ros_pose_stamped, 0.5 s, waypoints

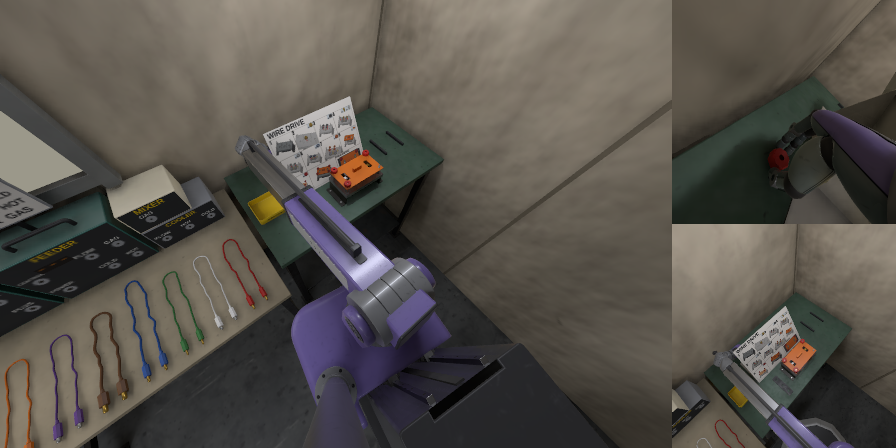R 878 12 20, 3 -8 -100, 35 -93 9, 28, tips 15 27 122, 23 70 123, 7 69 123, -8 31 78, -18 32 70. Base. Camera 16 141 826, 45 -23 -86, -46 -89 0
pose: {position: {x: 0.8785, y: 0.0123, z: 0.0204}, orientation: {x: 0.983, y: 0.178, z: 0.009, w: 0.044}}
gripper: {position: 0.0277}
thumb: {thumb_x: 0.0154, thumb_y: 0.0269, thumb_z: 0.1222}
index: {index_x: 0.0234, index_y: 0.0705, index_z: 0.1226}
middle: {middle_x: 0.0067, middle_y: 0.0686, middle_z: 0.1227}
ring: {ring_x: -0.0083, ring_y: 0.0309, ring_z: 0.0781}
little: {little_x: -0.0182, little_y: 0.0321, little_z: 0.0704}
base: {forward: 0.0000, left: 0.0000, turn_left: 0.000}

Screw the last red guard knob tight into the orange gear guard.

gripper: {position: 0.0101}
thumb: {thumb_x: 0.0154, thumb_y: 0.0325, thumb_z: 0.1206}
index: {index_x: 0.0234, index_y: 0.0669, index_z: 0.1231}
middle: {middle_x: 0.0063, middle_y: 0.0651, middle_z: 0.1223}
ring: {ring_x: -0.0084, ring_y: 0.0308, ring_z: 0.0777}
little: {little_x: -0.0174, little_y: 0.0324, little_z: 0.0704}
